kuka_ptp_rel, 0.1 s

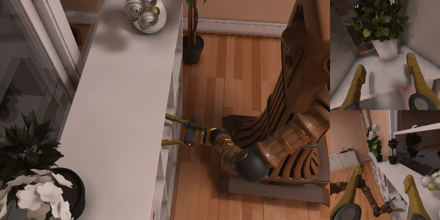R joints 129 48 78 133 30 16 112, 385 21 581, 41 91 -7, 84 -41 -36, 100. L joints 56 34 62 87 -48 73 135, 539 191 52, 99 -10 -8, -10 -100 0, 100. Torso joints 313. Camera 416 760 1141, 10 -51 -85, -99 -13 -4

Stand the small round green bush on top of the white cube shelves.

L: PTP_REL {A1 -0.05, A2 -2.10, A3 0.40, A4 -4.14, A5 -0.21, A6 -1.01, A7 1.56}
